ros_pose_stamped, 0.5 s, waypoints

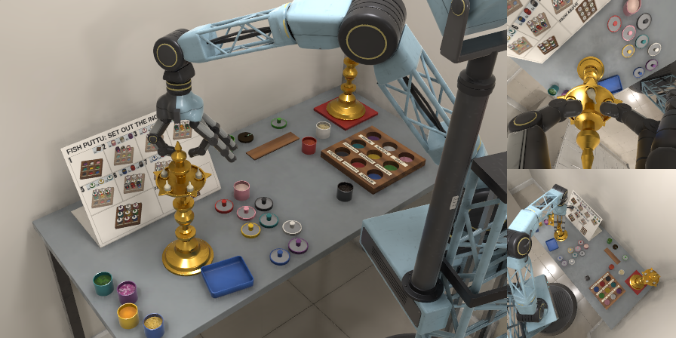R 442 612 325, -14 5 -99, -34 -94 0, 26, tips 0 -26 157, 30 124 157, 0 23 159, -30 124 157. Base. Camera -792 842 1284, 74 -25 -63, -32 -95 0
pose: {position: {x: 0.4419, y: 0.6119, z: 0.3253}, orientation: {x: -0.982, y: 0.172, z: 0.073, w: 0.011}}
gripper: {position: 0.0264}
thumb: {thumb_x: 0.0000, thumb_y: -0.0263, thumb_z: 0.1575}
index: {index_x: 0.0303, index_y: 0.1243, index_z: 0.1571}
middle: {middle_x: 0.0000, middle_y: 0.0234, middle_z: 0.1594}
ring: {ring_x: -0.0303, ring_y: 0.1240, ring_z: 0.1573}
base: {forward: 0.0000, left: 0.0000, turn_left: 0.000}

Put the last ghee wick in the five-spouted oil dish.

pose: {position: {x: 0.4393, y: 0.6107, z: 0.3153}, orientation: {x: -0.982, y: 0.171, z: 0.073, w: 0.010}}
gripper: {position: 0.0255}
thumb: {thumb_x: 0.0000, thumb_y: -0.0256, thumb_z: 0.1578}
index: {index_x: 0.0303, index_y: 0.1249, index_z: 0.1567}
middle: {middle_x: 0.0000, middle_y: 0.0232, middle_z: 0.1601}
ring: {ring_x: -0.0303, ring_y: 0.1257, ring_z: 0.1557}
base: {forward: 0.0001, left: 0.0001, turn_left: 0.000}
